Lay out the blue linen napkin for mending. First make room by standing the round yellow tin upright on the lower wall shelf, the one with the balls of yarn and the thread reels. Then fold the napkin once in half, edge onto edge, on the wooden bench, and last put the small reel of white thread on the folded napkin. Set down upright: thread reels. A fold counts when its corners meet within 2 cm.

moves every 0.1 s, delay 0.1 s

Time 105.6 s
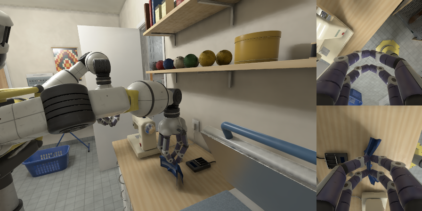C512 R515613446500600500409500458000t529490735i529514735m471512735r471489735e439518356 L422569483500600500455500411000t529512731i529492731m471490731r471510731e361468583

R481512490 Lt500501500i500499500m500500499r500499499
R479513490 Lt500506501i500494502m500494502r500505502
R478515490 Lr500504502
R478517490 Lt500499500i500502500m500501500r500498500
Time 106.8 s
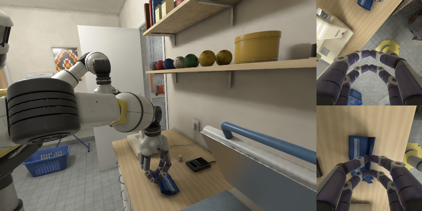C512 R490631435501600500409501458000t529490735i529514735m471512735r471489735e441514333 L422569483500600499455500411000t529513731i529492731m471489731r471510731e361469583

R485511493 Lt500504501i500494502
R486510494 Lt500498499i500502499m500502499r500498499
R487508495 Lt500485495i500521491m500520491r500480491
R491506496 Lt500474488i500535481m500535481r500465481
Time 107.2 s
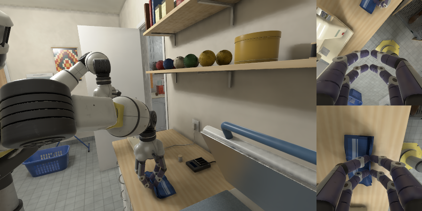C512 R483636432501600500409501458000t529490735i529514735m471512735r471489735e441514328 L422569483500600500455500411000t529513731i529492731m471489731r471510731e361469583

Li500532482
R499500499 Lt500485493i500523488m500524488r500476488
Lt500491496i500515493m500515493r500485493
R500500500 Lt500497498i500507497m500507497r500493497
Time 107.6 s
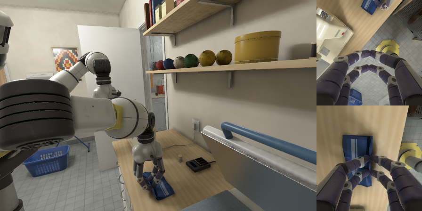C512 R482637431500600500409500458000t529490735i529514735m471512735r471489735e441514327 L422569483500600500455500411000t529511731i529492731m471490730r471510731e361469583

Lt500503500i500499500m500499500r500501500
Lt500506501i500494502m500495502r500505502
hold
Lt500495498i500506497m500506497r500494497
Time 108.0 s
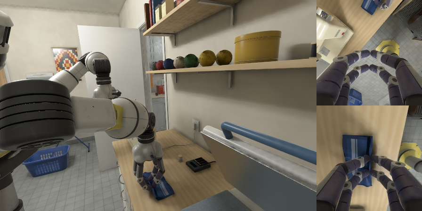C512 R482637431500600500409500458000t529490735i529514735m471512735r471489735e441514327 L422569483500600500455500411002t529517732i529489732m471487732r471513732e361469583

Lt500481493i500525488m500524488r500476488
Lt500472488i500537480m500537480r500463480
Lt500480491i500529485m500529485r500470485
Lt500487494i500521490m500521490r500479490
Lt500493496i500513494m500513494r500487494
